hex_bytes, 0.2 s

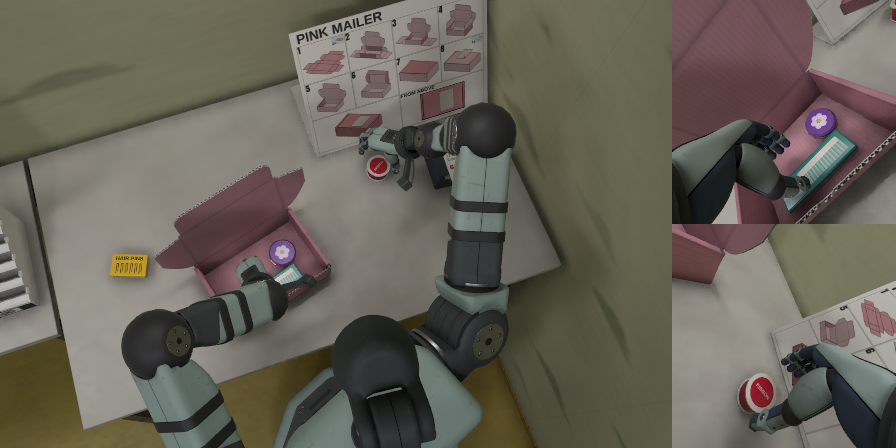R 97 1277 588, -1 100 -2, -82 0 58, 72, tips 13 -3 104, 18 81 105, 3 82 105, -11 82 102. L -138 1269 318, 14 99 -3, 56 -10 -82, 44, tips 13 -11 105, 18 -68 105, 3 -69 105, -10 -70 102. Base. Camera 2143, 0 95 33, 100 0 0

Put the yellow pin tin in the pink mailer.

7F880981B7FC81882C1C58008008008008008008008008008008008007BE8086F37FF7FE80D681800800800800800800800800800800800800800800800
